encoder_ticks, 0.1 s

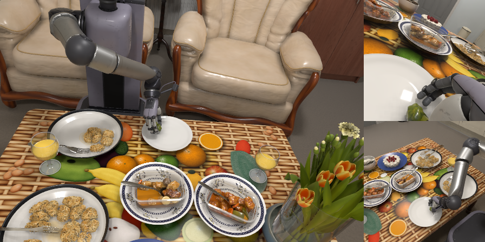R joints 99 -19 65 109 55 87 -17, 313 216 480, 12 32 -94, 94 -34 0, 35, tips 12 15 105, 19 63 106, 5 63 105, -9 34 54. Torso joints 379. Camera 1117 160 1202, -76 14 -64, 6 99 14
3179,1830,2793,3284,2679,3032,1851,35,12,15,105,19,63,106,5,63,105,-9,34,54,379

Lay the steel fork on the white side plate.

3182,1860,2838,3313,2687,3069,1827,35,13,15,105,19,64,105,5,63,105,-9,34,55,379
